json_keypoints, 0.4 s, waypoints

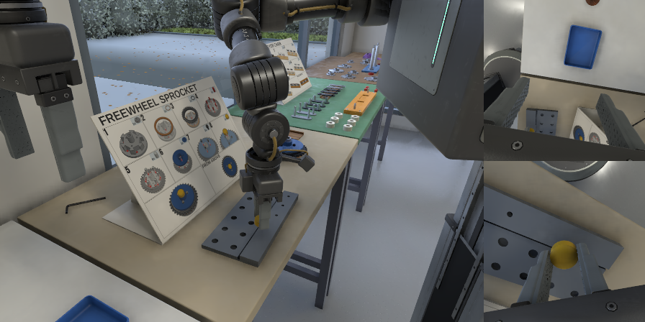R 366 7 940, 0 0 -100, -32 95 0, 30. L 571 302 1218, 0 0 -100, 90 -43 0, 80. Base. Camera 344 566 1358, 10 -89 -45, -99 -11 0
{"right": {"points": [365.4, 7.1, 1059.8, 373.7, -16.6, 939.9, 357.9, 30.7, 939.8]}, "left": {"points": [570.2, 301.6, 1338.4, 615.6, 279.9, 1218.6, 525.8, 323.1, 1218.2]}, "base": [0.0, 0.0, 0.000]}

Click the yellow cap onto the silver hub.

{"right": {"points": [344.7, -152.4, 1078.5, 348.0, -161.9, 958.5, 341.7, -143.0, 958.5]}, "left": {"points": [570.4, 299.6, 1338.7, 615.8, 278.1, 1218.9, 526.0, 321.4, 1218.6]}, "base": [-0.3, 0.0, 0.000]}
